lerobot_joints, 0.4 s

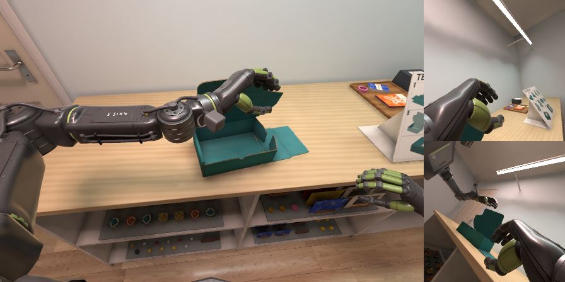R joints 23 64 -38 65 -8 84 68, 433 -340 918, 25 83 -50, 15 48 87, 40, tips 15 19 124, 21 74 125, 4 75 125, -12 75 122, -28 77 110. L joints 82 43 -85 122 -10 -33 122, 491 -43 1140, 37 -81 -46, -66 13 -74, 36, tips 15 -22 124, 21 -72 125, 4 -73 125, -13 -73 121, -28 -75 109. Torso joints 411. Base. Head 12 46. Camera 101 14 1381, 68 14 -72, 20 -98 0
{"right_j1.pos": 23.2, "right_j2.pos": 63.6, "right_j3.pos": -38.3, "right_j4.pos": 65.0, "right_j5.pos": -7.8, "right_j6.pos": 84.0, "right_j7.pos": 68.1, "right_grip.pos": 42, "right_thumb_x.pos": 14.9, "right_thumb_y.pos": 19.3, "right_thumb_z.pos": 124.2, "right_index_x.pos": 20.9, "right_index_y.pos": 74.1, "right_index_z.pos": 125.4, "right_middle_x.pos": 4.1, "right_middle_y.pos": 74.6, "right_middle_z.pos": 125.3, "right_ring_x.pos": -12.4, "right_ring_y.pos": 74.7, "right_ring_z.pos": 121.8, "right_little_x.pos": -27.9, "right_little_y.pos": 76.7, "right_little_z.pos": 109.6, "left_j1.pos": 82.0, "left_j2.pos": 43.0, "left_j3.pos": -85.3, "left_j4.pos": 122.3, "left_j5.pos": -9.8, "left_j6.pos": -32.7, "left_j7.pos": 121.6, "left_grip.pos": 37, "left_thumb_x.pos": 15.0, "left_thumb_y.pos": -21.5, "left_thumb_z.pos": 124.2, "left_index_x.pos": 21.2, "left_index_y.pos": -72.4, "left_index_z.pos": 125.1, "left_middle_x.pos": 3.9, "left_middle_y.pos": -72.5, "left_middle_z.pos": 125.0, "left_ring_x.pos": -12.7, "left_ring_y.pos": -73.0, "left_ring_z.pos": 121.4, "left_little_x.pos": -27.7, "left_little_y.pos": -75.0, "left_little_z.pos": 108.8, "t1.pos": 410.8, "forward.pos": 0.0, "left.pos": 0.0, "turn_left.pos": 0.0, "pan.pos": 11.5, "tilt.pos": 45.9}

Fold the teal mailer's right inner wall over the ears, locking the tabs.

{"right_j1.pos": 23.2, "right_j2.pos": 63.5, "right_j3.pos": -38.3, "right_j4.pos": 65.0, "right_j5.pos": -7.9, "right_j6.pos": 84.1, "right_j7.pos": 68.1, "right_grip.pos": 42, "right_thumb_x.pos": 15.2, "right_thumb_y.pos": 18.8, "right_thumb_z.pos": 124.2, "right_index_x.pos": 20.8, "right_index_y.pos": 73.5, "right_index_z.pos": 125.4, "right_middle_x.pos": 4.1, "right_middle_y.pos": 74.0, "right_middle_z.pos": 125.2, "right_ring_x.pos": -12.4, "right_ring_y.pos": 74.1, "right_ring_z.pos": 121.7, "right_little_x.pos": -27.9, "right_little_y.pos": 76.2, "right_little_z.pos": 109.5, "left_j1.pos": 83.5, "left_j2.pos": 35.7, "left_j3.pos": -86.4, "left_j4.pos": 126.1, "left_j5.pos": 12.6, "left_j6.pos": -60.0, "left_j7.pos": 110.3, "left_grip.pos": 38, "left_thumb_x.pos": 15.1, "left_thumb_y.pos": -21.3, "left_thumb_z.pos": 124.3, "left_index_x.pos": 21.2, "left_index_y.pos": -71.8, "left_index_z.pos": 125.0, "left_middle_x.pos": 3.9, "left_middle_y.pos": -71.9, "left_middle_z.pos": 125.0, "left_ring_x.pos": -12.7, "left_ring_y.pos": -73.0, "left_ring_z.pos": 121.4, "left_little_x.pos": -27.7, "left_little_y.pos": -75.1, "left_little_z.pos": 108.8, "t1.pos": 411.0, "forward.pos": 0.0, "left.pos": -0.1, "turn_left.pos": 0.0, "pan.pos": 11.5, "tilt.pos": 45.9}
